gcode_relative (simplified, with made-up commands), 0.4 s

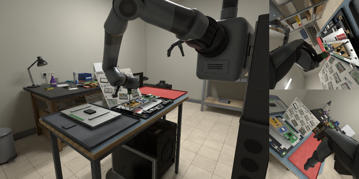R 466 -311 383, 0 0 -100, 96 28 0, 96, tips 17 -13 122, 29 106 123, 6 107 125, -18 107 121. L 508 183 190, 78 -54 -31, 59 81 8, 23, tips 17 -26 123, 25 -66 124, 6 -67 124, -14 -62 121. Base. Camera -131 809 370, 67 -71 -22, -73 -69 -1

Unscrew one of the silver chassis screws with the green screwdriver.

T2 G91 G1 X-0.4 Y-0.3 Z1.0 A-0.1 B0.0 C3.2 S8.7
